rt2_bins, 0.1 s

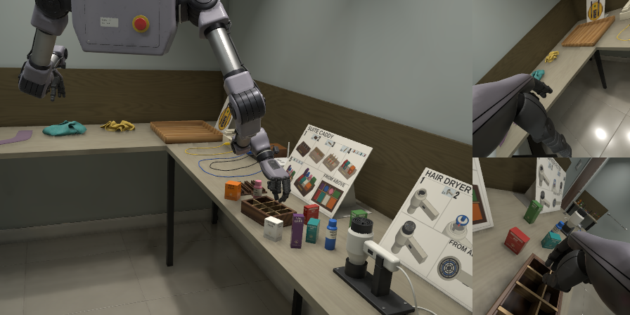R 61 -511 95, -6 -6 -100, -82 -57 9, 13, tips 15 33 125, 22 61 125, 5 61 125, -11 40 66, -27 38 59. L 592 425 327, 0 0 -100, -100 0 0, 96, tips 15 12 123, 26 -105 124, 5 -106 125, -16 -106 122, -40 -102 103. Base. Camera -1449 -273 668, 96 -5 -28, -4 -100 5

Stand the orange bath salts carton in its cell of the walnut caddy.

0 144 138 135 128 128 139 169 128 126 128 128 131 128 128 131 128 128 128 128 128 128 128 128 128 128 128 128 128 0 128 128 128 128 128 128 128 128 128 128 128 128 128 128 128 128 128 128
